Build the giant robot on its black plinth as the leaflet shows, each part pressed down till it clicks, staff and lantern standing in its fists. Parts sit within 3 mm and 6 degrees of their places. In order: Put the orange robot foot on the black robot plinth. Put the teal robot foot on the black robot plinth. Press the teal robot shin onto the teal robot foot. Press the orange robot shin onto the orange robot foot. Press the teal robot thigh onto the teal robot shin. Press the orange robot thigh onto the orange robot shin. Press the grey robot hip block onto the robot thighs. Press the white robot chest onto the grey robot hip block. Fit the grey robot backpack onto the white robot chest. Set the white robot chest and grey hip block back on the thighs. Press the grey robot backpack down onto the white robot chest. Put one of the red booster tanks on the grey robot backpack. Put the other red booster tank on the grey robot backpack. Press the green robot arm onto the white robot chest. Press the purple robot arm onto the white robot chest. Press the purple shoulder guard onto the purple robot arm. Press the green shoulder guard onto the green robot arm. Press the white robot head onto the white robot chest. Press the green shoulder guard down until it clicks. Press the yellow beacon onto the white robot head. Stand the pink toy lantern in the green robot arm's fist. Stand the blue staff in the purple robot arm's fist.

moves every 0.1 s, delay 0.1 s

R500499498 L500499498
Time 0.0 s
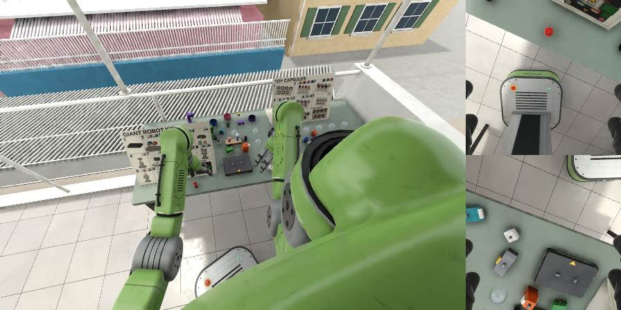C555 R544654355500600500416500445126t518426647i518574647m482574647r482426647e536618283 L459661334500600500584500554126t518574647i518426647m482426647r482574647e455625262

R503500500500496500500t500506500i500494500m500494500r500506500
R509502504500491500500t500512500i500489500m500489500r500511500
R519506510500481500500t500511500i500489500m500489500r500511500
R530510515501470500500t500509499i500490499m500490499r500510499
R538514520501462500500t500506500i500489500m500489500r500511500
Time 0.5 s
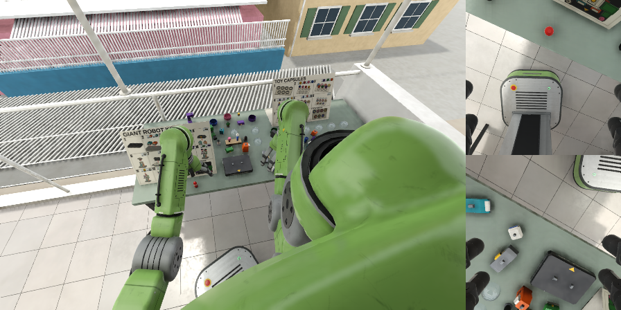C555 R552657360500600500435499424106t518439647i518561647m482561647r482439647e538617288 L460661334500600500584500554126t518574647i518426647m482426647r482574647e455625262

R542517523501457500500t500505500i500489500m500489500r500511500
R544520523501455499500t500505500i500488500m500488500r500512500
R545522523501455499500t500507500i500489500m500489500r500511500
R544523523501456499500t500508500i500489500m500489500r500511500
R543525522502457500500t500508500i500488500m500488500r500512500
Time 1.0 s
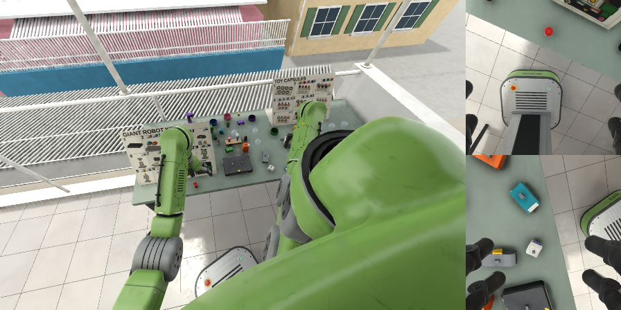C555 R573667371499600498503498400081t518448647i518545647m482545647r482455647e545616299 L459661334500600500584500554126t518574647i518426647m482426647r482574647e455625262

R541527521502458500500t500509500i500488500m500488500r500512500
R541528521502459499500t500509500i500489500m500489500r500511500
R539528520502461499500t500509500i500495500m500495500r500505500
R535527518502464499500t500511500i500496500m500496500r500504500
R527521514502472499500t500503500i500494499m500494499r500506499
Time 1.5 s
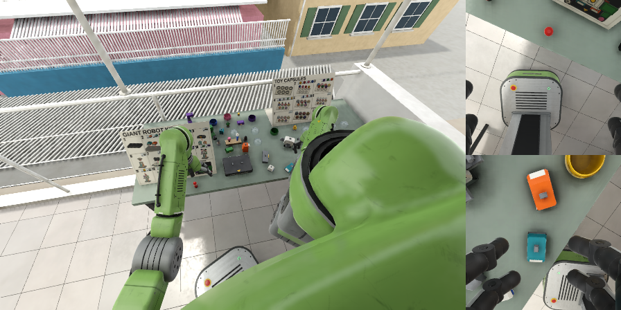C555 R596684384499600498575499434051t518464647i518531647m482531647r482469647e560613317 L459661334500600500584500554126t518574647i518426647m482426647r482574647e455625261

R518514509502482499500t500511498i500480495m500480495r500520495
R509507504502490499500t500504500i500501500m500501500r500499500
Rt500509498i500494498m500494498r500506498
Rt500499501i500510502m500510502r500490502
R500498499501500500500
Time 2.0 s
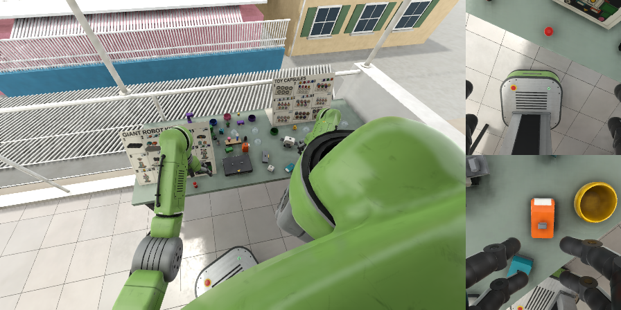C555 R601688387500600499586500449033t518473646i518523645m482523645r482477645e563612321 L459661334500600500584500554126t518574647i518426647m482426647r482574647e454625261

R500499499t500497501
hold
hold
hold
R499498497
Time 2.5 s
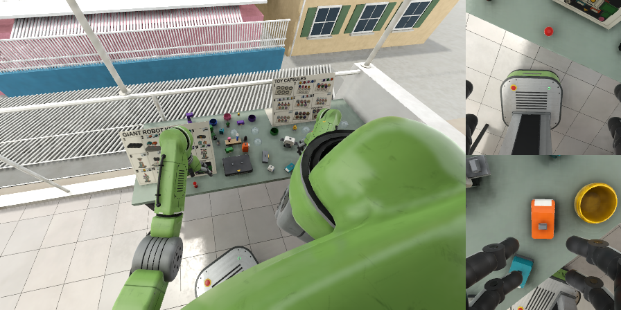C555 R601688387500600500586500449043t518470647i518529646m482529646r482471646e563612321 L459661334500600500584500554126t518574647i518426647m482426647r482574647e454625261

hold
hold
hold
R500505499
R500513499500501500500
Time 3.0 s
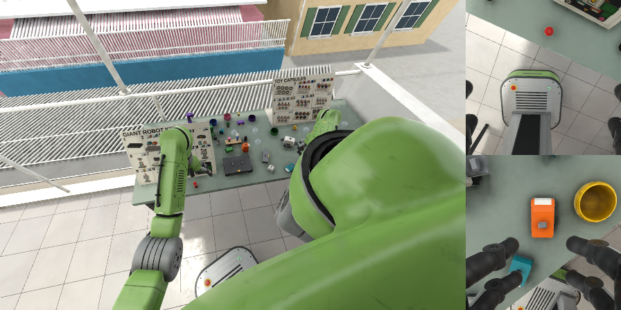C555 R601689387500600500586500449043t518470647i518529646m482529646r482471646e563613321 L459661334500600500584500554126t518574647i518426647m482426647r482574647e455625262

R499524498500502500500
R499531499501502500500
R499533499501502499500
R500529499
R499520498
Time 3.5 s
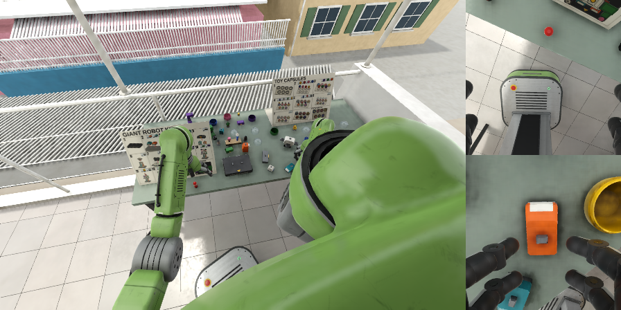C555 R601705387500600499584500446043t518470647i518529646m482529646r482471646e565616324 L459661334500600500584500554126t518574647i518426647m482426647r482574647e454625261

R499511498
hold
hold
hold
hold
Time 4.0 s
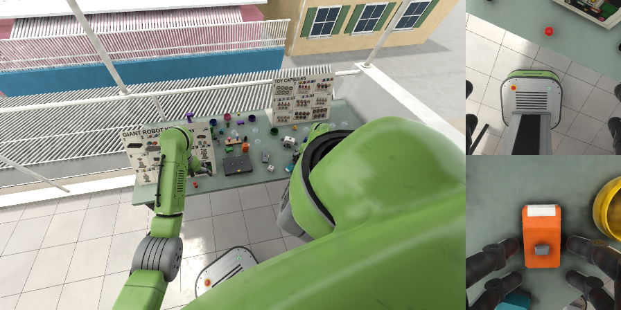C555 R601708387500600500584500446043t518470647i518529646m482529646r482471646e565617324 L459661334500600500584500554126t518574647i518426647m482426647r482574647e455625261

Rt500503500i500497500m500497500r500503500
Rt500508500i500492500m500492500r500508500
Rt500512500i500488500m500488500r500512500
R500499498t500512500i500488500m500488500r500512500
Rt500504498i500494498m500495498r500505498
Rt500514494i500478491m500483492r500517492
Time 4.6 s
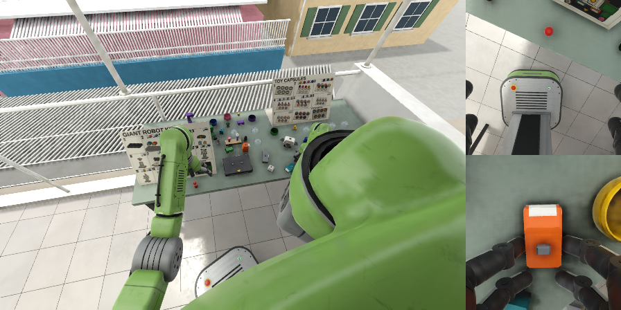C555 R601708387500600500584500446029t518478648i518523648m482517646r482483646e565617324 L459661334500600500584500554126t518574647i518426647m482426647r482574647e455625262

Rt500524488i500464481m500472484r500528484
Rt500528486i500461479m500471483r500529483
R499498499t500530486i500460478m500478488r500522488
R499494499
R498489498500501500500i500459478
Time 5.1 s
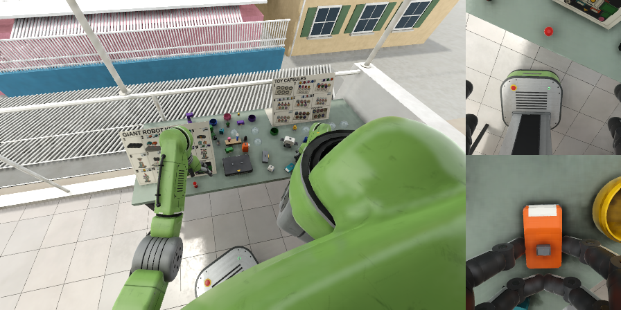C555 R601708387500600500584500446027t518479646i518522646m482505640r482495640e565617324 L459661334500600500584500554126t518574647i518426647m482426647r482574647e454625261

R494483498500505500500
R487478499500510500500
R474477499500520500500
R460479499500530500500
R448485499500539501500
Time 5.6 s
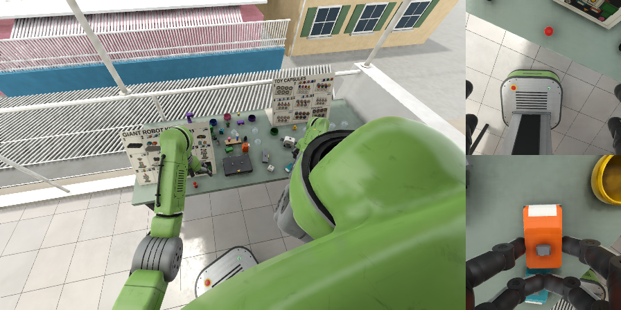C555 R590698387501600501565500424027t518479646i518522646m482505641r482495641e557620318 L459661334500600499584500554126t518574647i518426647m482426647r482574647e454625261

R441489499499545501500
R439492499499548501500
R438493500500548500500
R438495500500548500500e477506493 L500499499
R439496499500548501500e479504496
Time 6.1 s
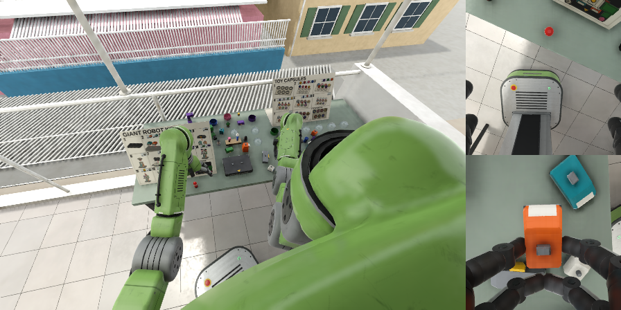C555 R558693387501600500483501401027t518479646i518522646m482505641r482495641e543625311 L459661334500600499584500554126t518574647i518426647m482426647r482574647e455625262

R438499499500548501500
R438502499500547501500
R439503500500547501500
R441505500500546501500
R449508499500540501500
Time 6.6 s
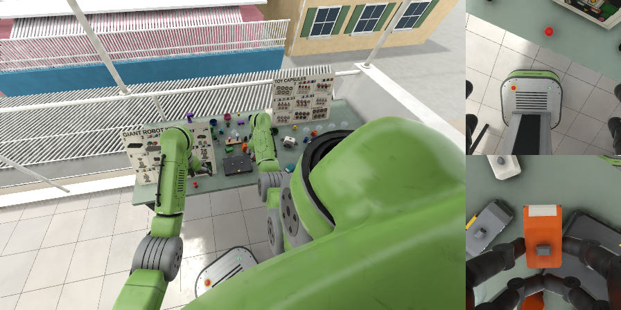C555 R525695388501600500413501451027t518479646i518522646m482505641r482495641e532629311 L459661334500600500584500554126t518574647i518426647m482426647r482574647e455625262

R461509499500531501500
R476508499501519501500
R488506498501510501500
R496503498
R499500499
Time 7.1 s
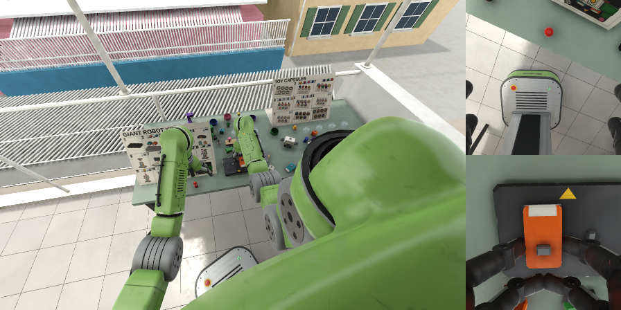C555 R513699388500600500402500482027t518479646i518522646m482505641r482495641e528630312 L460661334500600500584500554126t518574647i518426647m482426647r482574647e455625262

hold
hold
hold
R501501500500501500500
R501503501
R501507500
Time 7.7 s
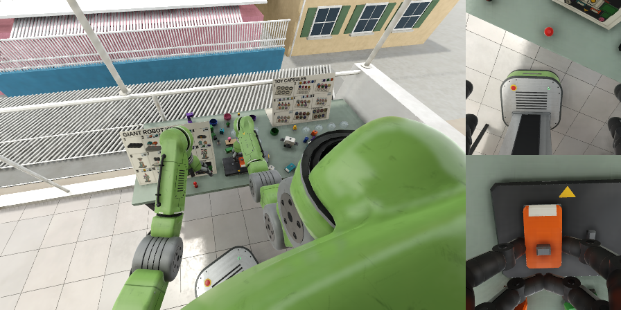C555 R513700388500600500402500482027t518479646i518522646m482505641r482495641e528630313 L460661334500600500584500554126t518574647i518426647m482426647r482574647e455625262

R500511499
R500510498
R500508498
R500508498
hold
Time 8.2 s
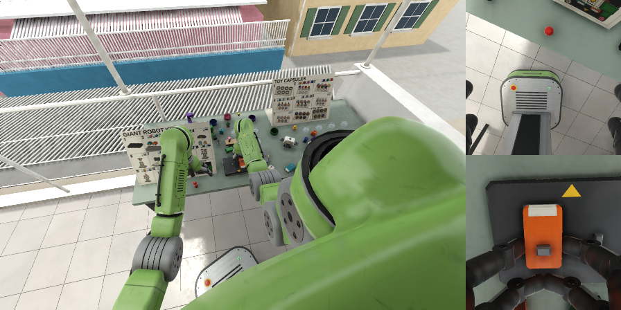C555 R513703390500600500402500482027t519479646i518522646m482505641r482495641e527631315 L459661334500600500584500554126t518574647i518426647m482426647r482574647e455625263

R500508499
hold
R500508498
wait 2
R500501499t500515494i500478492m500489494r500511494
Rt500501500i500499500m500499500r500501500
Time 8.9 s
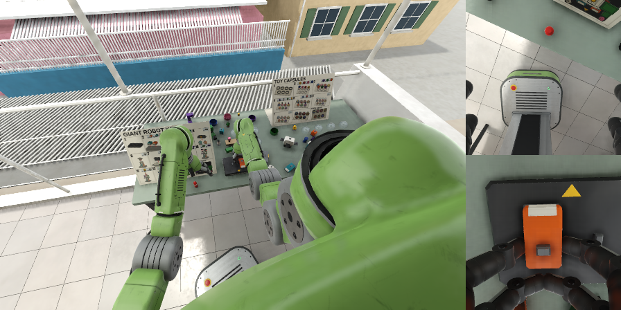C555 R513703390500600499402500482027t519479646i518522646m482505641r482495641e527631315 L459661335500600500584500554126t518574647i518426647m482426647r482574647e455625263

R500501499t500499500i500501500m500501500r500499500
R500499498t500499500i500501500m500501500r500499500
R500498498t500499500i500501500m500501500r500499500
R500496498t500498500i500502500m500502500r500498500
R500493498t500491500i500508500m500516503r500484503
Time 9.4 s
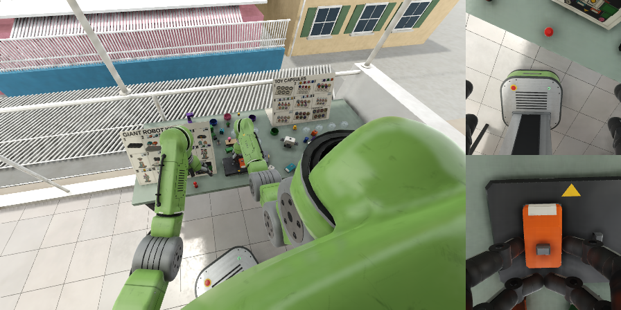C555 R513703389500600500402500482033t519476646i518525646m482508642r482492642e528631313 L460661334500600499584500554126t518574647i518426647m482426647r482574647e455625262

R500490498t500489500i500510500m500520504r500480504
R502484498500501500500t500494500i500506500m500519504r500481504
R507478498500504500500t500499500i500501500m500512502r500488502
R518478496500509499500i500499500
R530481494500513498500r500497500
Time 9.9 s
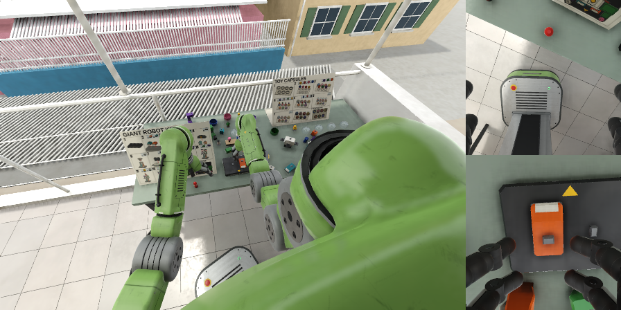C555 R518694388500600500401500489049t519467646i518532646m482530646r482470646e529630311 L460661334500600499584500554126t518574647i518426647m482426647r482574647e455625262

R542486493500519498500m500502500r500498500
R551491492500523497500
R554495491499525497500
R555496491499525497500
R555496492499525497500
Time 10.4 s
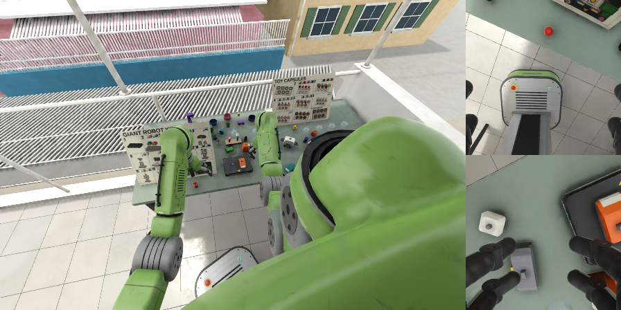C555 R544690384504600499405504530048t519468646i518532646m482532646r482468646e537631307 L459661334500600500584500554126t518574647i518426647m482426647r482574647e455625262

R555496491498525496500
R555496491498525496500
R554496491498525497500
R551497492498523497500
R545498493498520498500
